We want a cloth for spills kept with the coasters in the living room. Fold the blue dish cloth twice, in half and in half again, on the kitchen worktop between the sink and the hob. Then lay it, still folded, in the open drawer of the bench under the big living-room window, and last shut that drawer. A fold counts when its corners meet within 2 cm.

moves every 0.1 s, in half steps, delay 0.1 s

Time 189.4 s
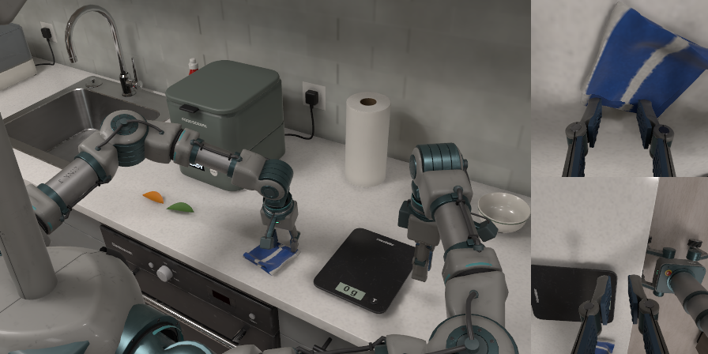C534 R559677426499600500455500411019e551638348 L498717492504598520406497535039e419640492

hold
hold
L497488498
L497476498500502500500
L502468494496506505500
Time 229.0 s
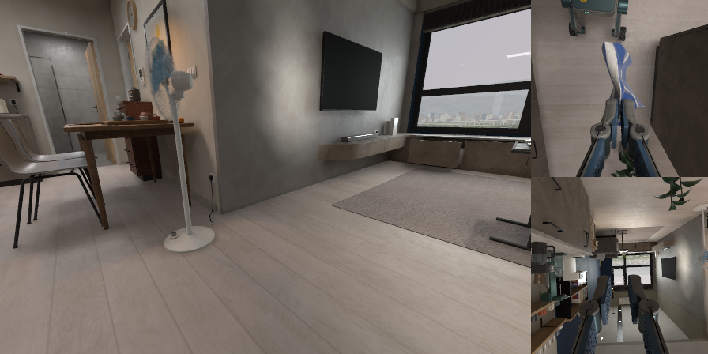C516 R179437000566541562432499573019e129482000 L120425000483598493436494576003e054374000

B508497509
hold
hold
hold
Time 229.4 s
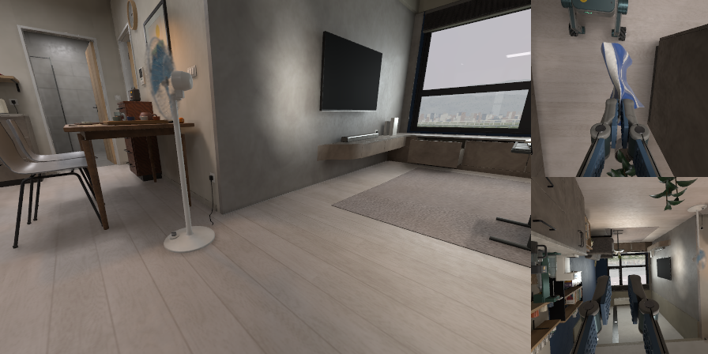C516 R180437000565541564430500572019e131482000 L120425000483598493434494575003e054374000

hold
hold
hold
hold
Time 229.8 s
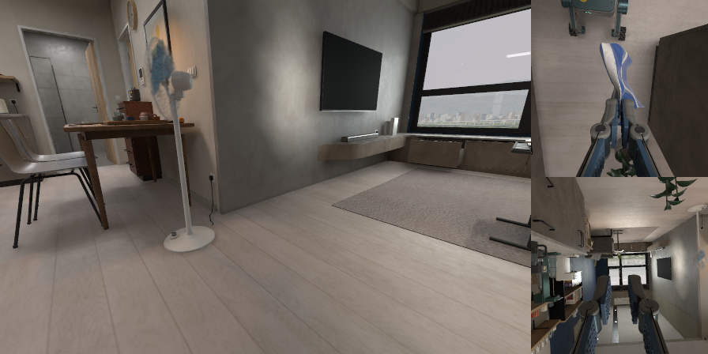C516 R180437000565541563430500572019e131482000 L120425000483598493434494575003e054374000

hold
hold
hold
hold
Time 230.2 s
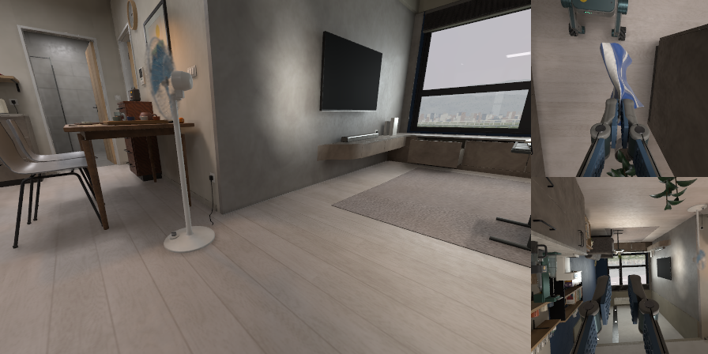C516 R180437000565541563430500572019e131482000 L120425000483598493435494575003e054374000

hold
R490498509
R481502522499500502500
R472504534497500501500
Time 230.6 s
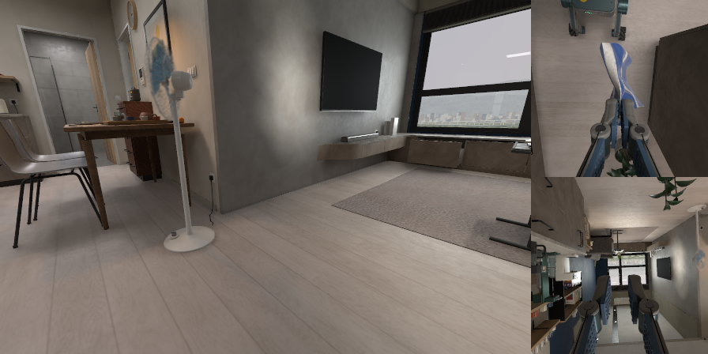C516 R178437000565542563431499572019e130482000 L120425000483598493435494575003e054374000

R466506543497500503500
R463506546497500503500
R463506546497500503500
R470502538
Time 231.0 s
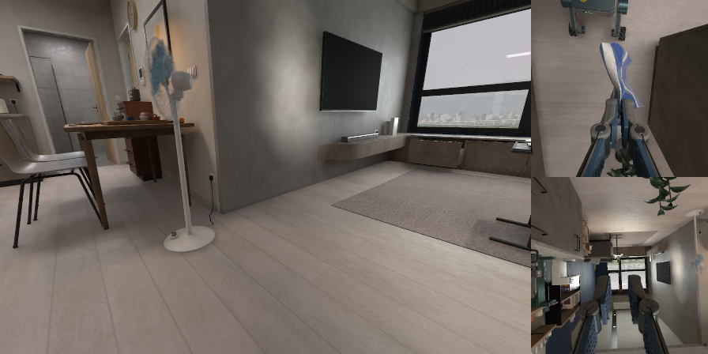C516 R171439000564545562431500572019e127481000 L120425000483598493435494575003e054374000

R479500526
R489500511
R496498500
hold
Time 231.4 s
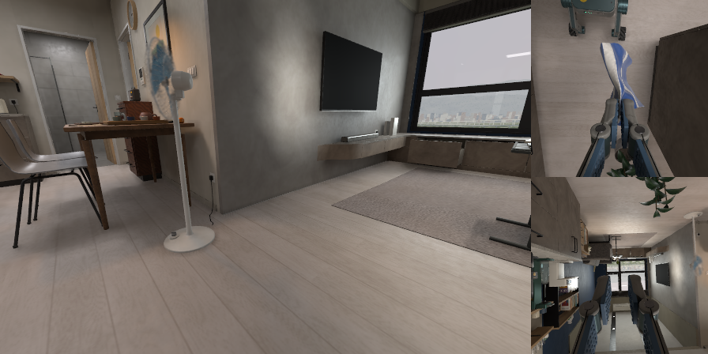C516 R168440000564545562431500572019e125481000 L120425000483598493435494575003e054374000

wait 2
R499498497498500499500
B502500500
B507498501
B514496501
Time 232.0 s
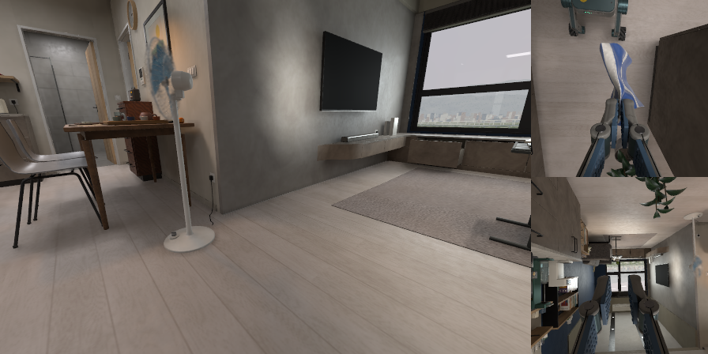C516 R168440000564545562431501572019e126481000 L120425000483598493434494575003e055374000

B521494501
B528492502
B535489502
B542488503
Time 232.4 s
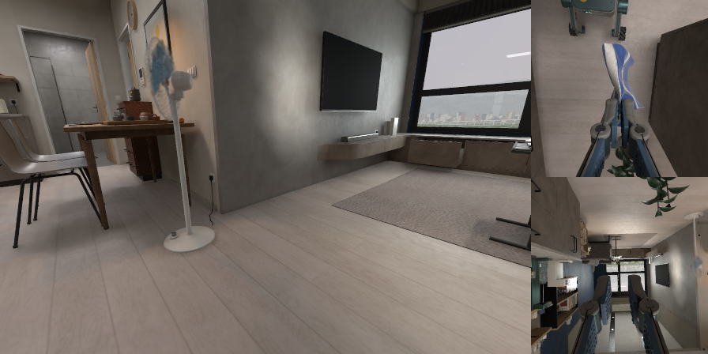C516 R178440000564545562430501572019e138481000 L129425000483598493434494575003e067374000

B547487503
B552485503
B557484504
B561483504
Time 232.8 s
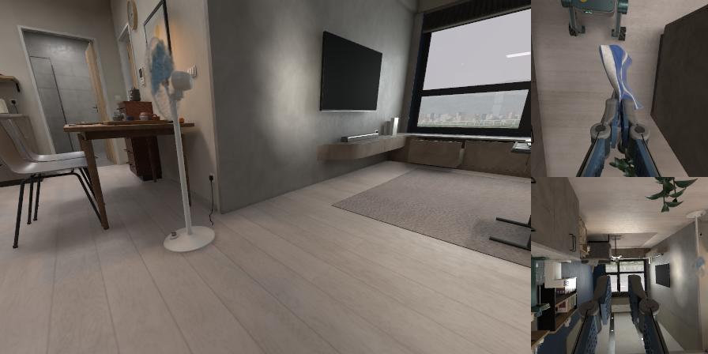C516 R198440000564545563430501571019e159481000 L149425000483598493433494574003e087374000

B564482504
B566481504
B568480504
B569480504
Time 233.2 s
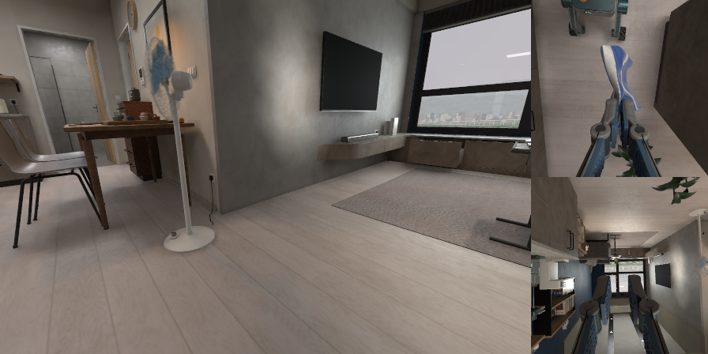C516 R224440000563545563429501570019e187481000 L175425000483598493432494574003e112374000

B569481505
B568481505
B566481504
B564482504
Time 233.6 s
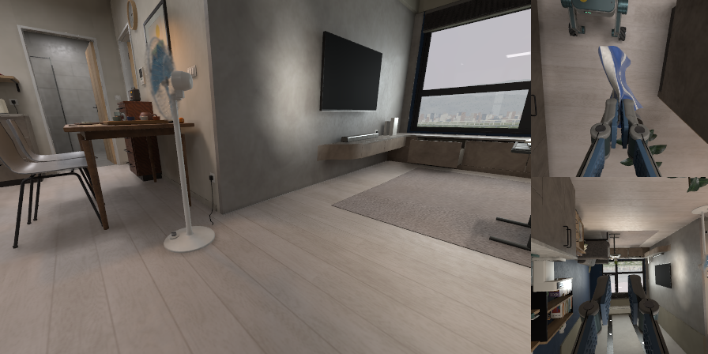C516 R251440000562545564428501569019e215481000 L202425000483598492431494573003e138374000

R500496496 B561483504
B557484504
B552485503
B547486503
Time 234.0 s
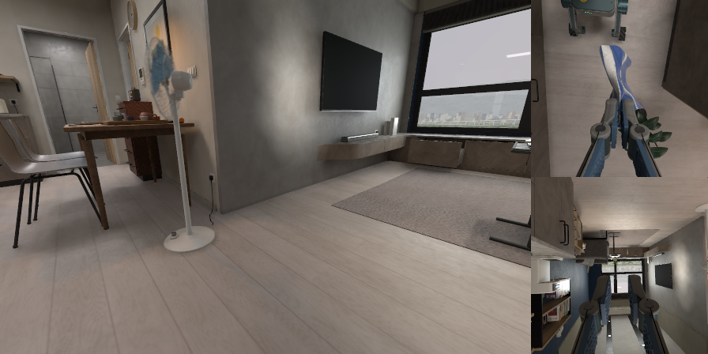C516 R275440000561545565427500568019e239481000 L226425000483598492431494572003e161374010

B542488503
B535490502
B528492501
B521494501
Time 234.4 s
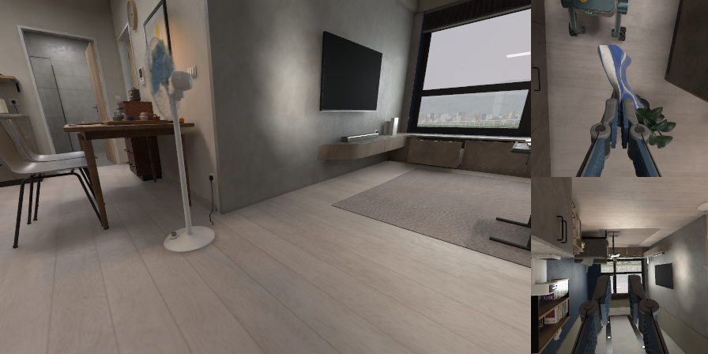C516 R291440000560545565426500568019e253481000 L241425000483598492430494571003e175374017

B515496501
hold
B505500500
B513500500
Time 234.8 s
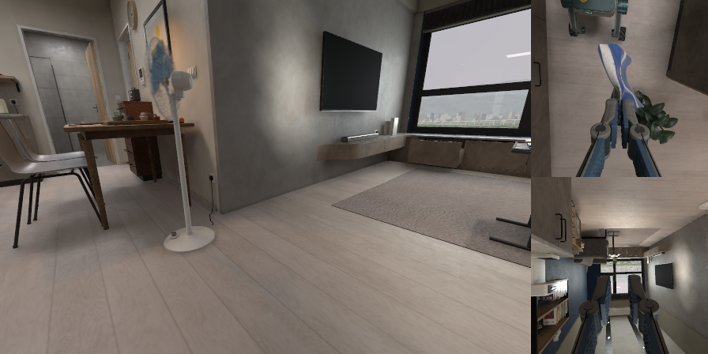C516 R296440000560545566426500568019e257481000 L246425000483598492430494571003e178374019

B525499500
R507504505499500502500 B536499500
B546499500
B554499499
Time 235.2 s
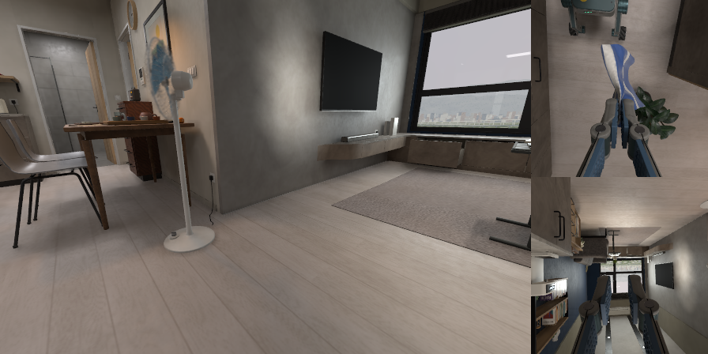C516 R304440000560545566426500568019e269481000 L255425000483598492430494571003e190374029

B560499499
R499496497 B564499499
B565499499
B564498500
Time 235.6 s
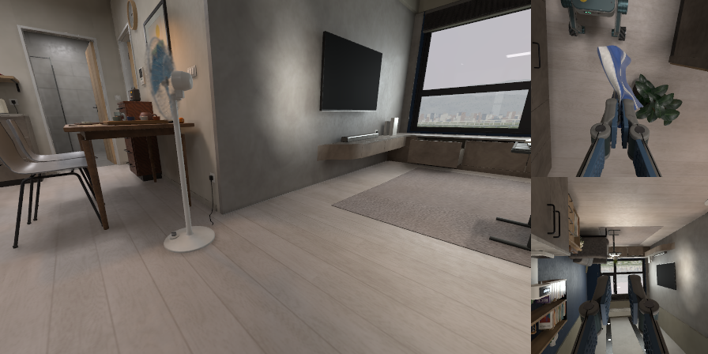C516 R325440000560545565426500568019e289481000 L275425017483598492430494571003e211374046

B562498500
B556499499
B548499499
B538499500
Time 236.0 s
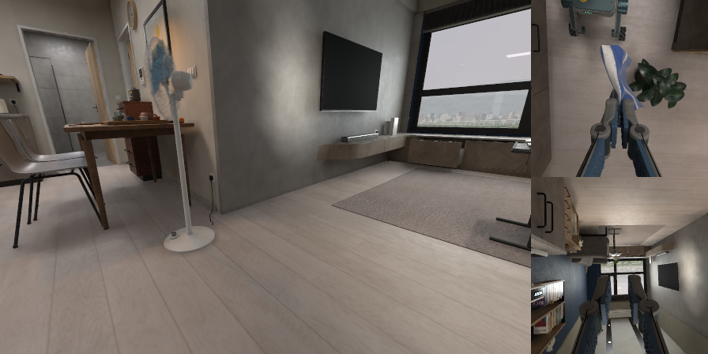C516 R345440014560546565427500568019e308481000 L296425034483598492430494571003e229374062

B528500500
B517500500
hold
hold
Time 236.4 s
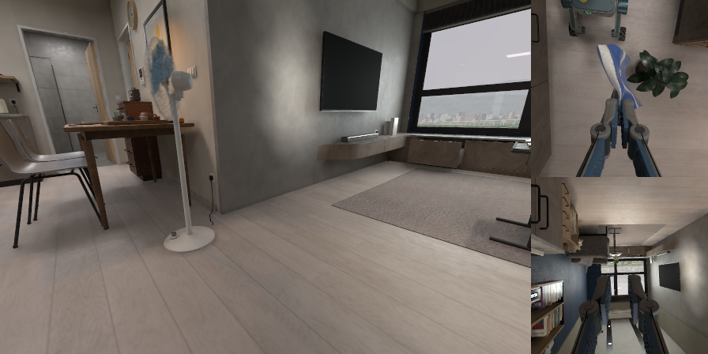C516 R353440021560546565427500568019e314481000 L303425041483598492430494571003e236374068

hold
hold
hold
hold
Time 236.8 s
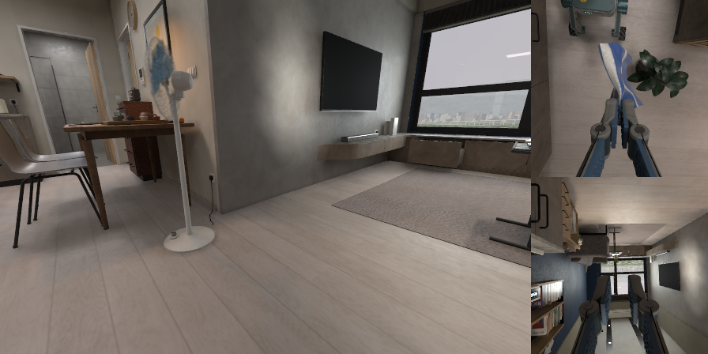C516 R352440020560546565427500568019e314481000 L303425040483598492430494571003e236374067

hold
hold
hold
hold
